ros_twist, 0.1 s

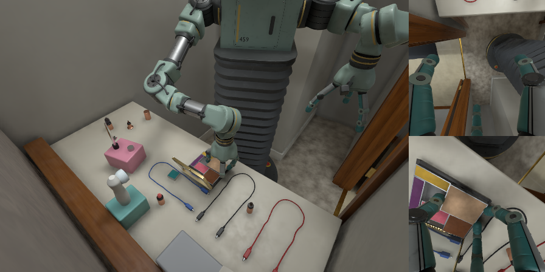R 467 -55 27, 0 0 -100, 44 90 0, 62, tips 0 -72 147, 19 12 147, -19 12 146. L 359 276 260, 0 0 -100, 0 -100 0, 142, tips 0 82 147, 71 -41 147, -71 -41 147. Base. Camera 950 4 652, -71 -18 -68, -22 97 -3

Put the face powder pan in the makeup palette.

right_twist: {linear: {x: 0.000, y: 0.000, z: 0.000}, angular: {x: 0.00, y: 0.00, z: 0.00}}
right_gripper: {position: 0.046}
right_thumb: {thumb_x: 0.000, thumb_y: 0.000, thumb_z: 0.000}
right_index: {index_x: 0.000, index_y: 0.000, index_z: 0.000}
right_middle: {middle_x: 0.000, middle_y: 0.000, middle_z: 0.000}
left_twist: {linear: {x: 0.000, y: 0.000, z: 0.000}, angular: {x: 0.00, y: 0.00, z: 0.00}}
left_gripper: {position: 0.142}
left_thumb: {thumb_x: 0.000, thumb_y: 0.000, thumb_z: 0.000}
left_index: {index_x: 0.000, index_y: 0.000, index_z: 0.000}
left_middle: {middle_x: 0.000, middle_y: 0.000, middle_z: 0.000}
cmd_vel: {linear: {x: 0.000, y: 0.000}, angular: {z: 0.00}}
